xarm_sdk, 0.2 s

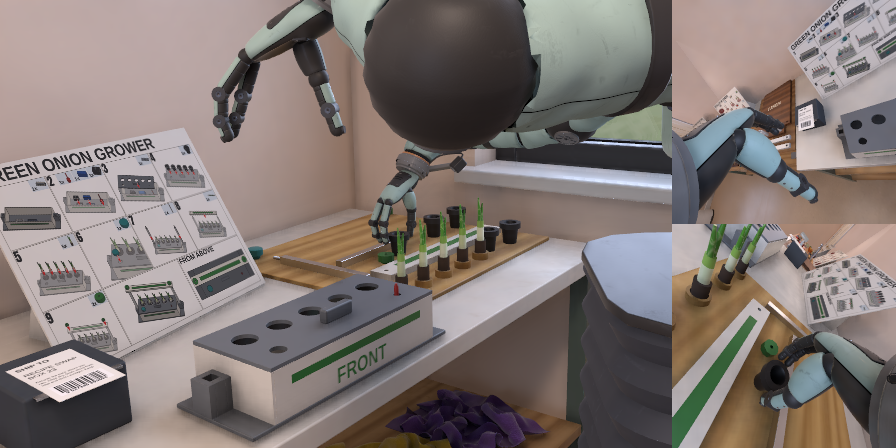R 418 -570 47, 0 0 -100, 71 71 0, 50, tips 12 8 105, 20 70 106, 5 71 105. L 458 114 334, 0 0 -100, -100 0 0, 81, tips 13 10 103, 18 -89 104, 3 -90 105. Base. Camera 294 807 421, 16 -96 -25, -99 -16 -5
right.set_servo_cartesian([417.9, -569.9, 46.9, -179.9, 0.1, 134.9])
right.set_gripper_position(525)
right.move_thumb(12.3, 8.3, 104.9)
right.move_index(20.1, 70.5, 105.5)
right.move_middle(5.3, 70.9, 105.2)
left.set_servo_cartesian([457.8, 114.1, 334.4, 179.9, 0.0, -90.0])
left.set_gripper_position(850)
left.move_thumb(12.7, 10.3, 103.3)
left.move_index(17.8, -89.0, 104.3)
left.move_middle(3.5, -89.5, 105.2)
base.move(0.0, 0.0, 0.0)

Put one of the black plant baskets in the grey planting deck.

right.set_servo_cartesian([417.3, -570.0, 46.6, -179.8, 0.2, 134.9])
right.set_gripper_position(524)
right.move_thumb(12.3, 9.2, 104.9)
right.move_index(20.1, 69.6, 105.5)
right.move_middle(5.2, 69.4, 105.2)
left.set_servo_cartesian([457.4, 114.3, 334.5, 179.9, -0.1, -90.0])
base.move(0.0, 0.2, 0.0)
